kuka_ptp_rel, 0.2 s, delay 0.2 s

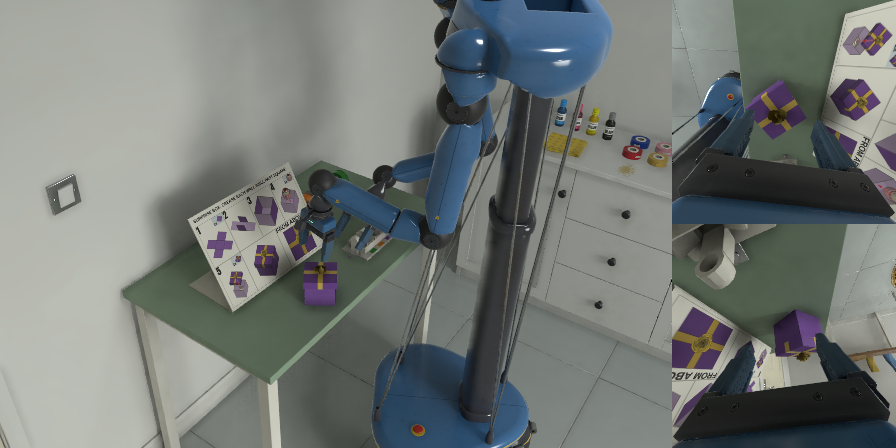R joints -19 -26 107 33 -44 -49, 348 -30 116, 44 56 -70, -79 62 0, 85. L joints -14 -2 112 1 -104 -114, 431 127 193, 11 -4 -99, 78 -62 11, 80. Torso joints 839. Base. Camera 217 1659 1356, 8 -82 -57, -99 -11 1

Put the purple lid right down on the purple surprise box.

L: PTP_REL {A1 1.65, A2 -0.05, A3 1.17, A4 0.47, A5 -0.27, A6 -0.91}
L: GRIP(83.8)
